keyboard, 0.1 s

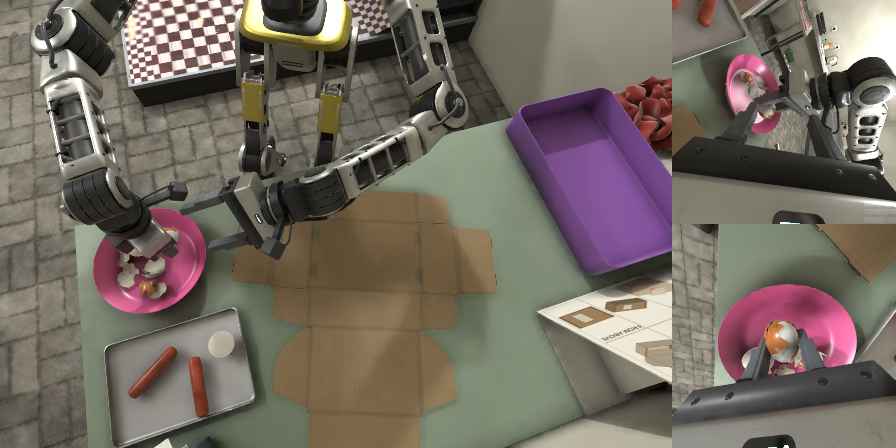R -296 647 198, 1 100 0, 74 0 -68, 36. L -192 548 196, -93 34 -16, -37 -77 51, 70. Base. Camera 1498, 4 94 35, 100 -4 0

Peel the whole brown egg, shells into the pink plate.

R> f6 w1 x3
